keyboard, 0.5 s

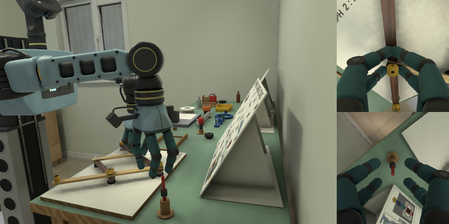R -42 212 484, 0 100 0, -54 0 84, 35, tips 19 -26 131, 19 26 131, -19 26 131, -19 -27 131. L -111 282 769, 0 100 1, -88 0 -48, 0, tips 19 5 130, 19 -6 130, -19 -16 130, -19 16 131. Base. Camera 326, -1 20 98, 100 5 0

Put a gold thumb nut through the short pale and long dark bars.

R> x1 L> a7 f1 s2 e20
